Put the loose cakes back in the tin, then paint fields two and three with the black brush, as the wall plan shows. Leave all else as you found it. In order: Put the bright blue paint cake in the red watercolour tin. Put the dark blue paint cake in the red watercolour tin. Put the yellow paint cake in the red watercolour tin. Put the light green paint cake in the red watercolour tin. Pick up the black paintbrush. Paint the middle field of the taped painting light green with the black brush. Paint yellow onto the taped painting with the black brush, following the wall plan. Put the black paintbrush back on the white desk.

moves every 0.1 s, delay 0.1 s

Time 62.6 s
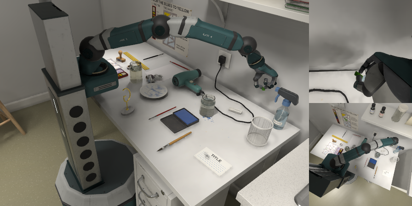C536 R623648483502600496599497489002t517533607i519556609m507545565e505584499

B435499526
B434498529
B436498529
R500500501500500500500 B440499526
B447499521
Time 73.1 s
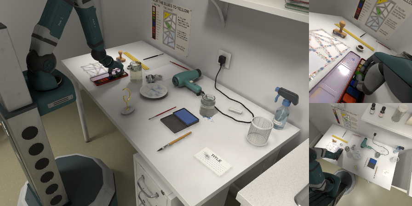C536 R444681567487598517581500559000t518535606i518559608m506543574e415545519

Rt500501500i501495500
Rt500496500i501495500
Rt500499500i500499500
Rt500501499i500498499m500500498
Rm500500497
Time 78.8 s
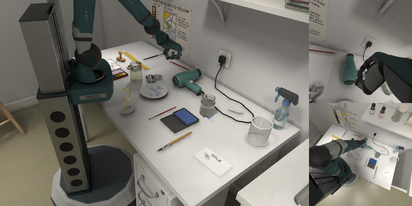C536 R524640540498598521599500510000t518540606i520551607m506544565e437529499

hold
hold
R498501508499496499500
R496503516497491498500t500499499i500502499m500500502
R495505525496486497500t500494500i499509500m500500506
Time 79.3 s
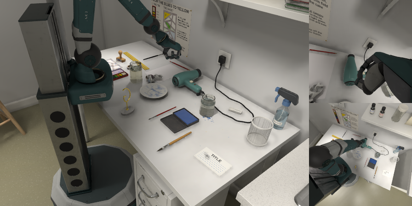C536 R523641543498598519599499516000t518540606i520551607m506544565e438529500

R495506531495484496500t500490501i498513501m500500506
R493506535495482495500i498511501m500500506
R492507535495482495500m500499505
R492508536495482495500t500498500
R492509536495482495500
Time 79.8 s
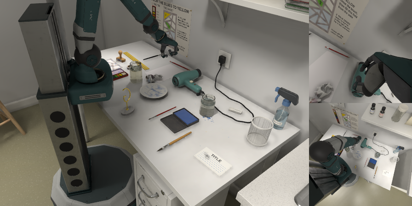C536 R521645559502600509588494546009t518530607i518564608m506543574e444531505

R492510537495482494500
R491510538495482494500
R491510539495482494500
R490510539495482494500
R490511538496483493500
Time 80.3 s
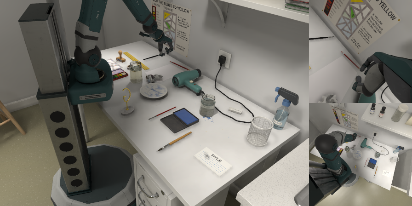C536 R517650578511599500568492573009t518530607i518564608m506543574e450534515

R489512538496483493500
R489513538496483493500
R490513539496483492500
R490513539496483492500
R490514540496483492500
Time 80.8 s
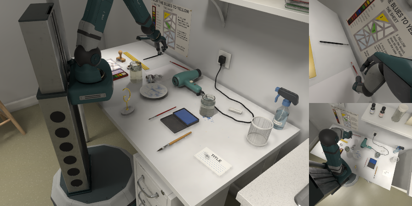C536 R513656597525597498541491591009t518530607i518564608m506543574e455540527

R490515541496483491500
R491515541496483491500
R491516540496484491500
R490516537497485492500
R490516535498487492500
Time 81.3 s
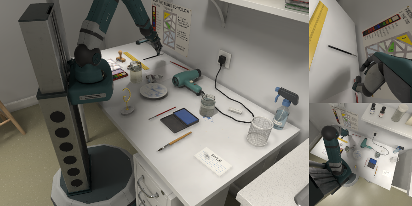C536 R509665618540592500511495599009t518530607i518564608m506543574e458549541

R491516533498488493500
R491516532498488493500
R492515531498488492500
R492513527498490493500
R494510521499492495500
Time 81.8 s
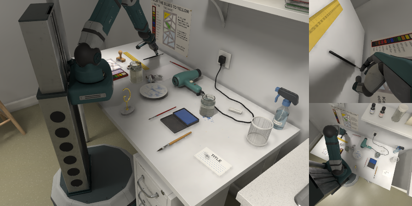C536 R506672634551586506489499599009t518530607i518564608m506543574e458558552

R496506513500495497500
hold
R499500500500500500500
hold
hold
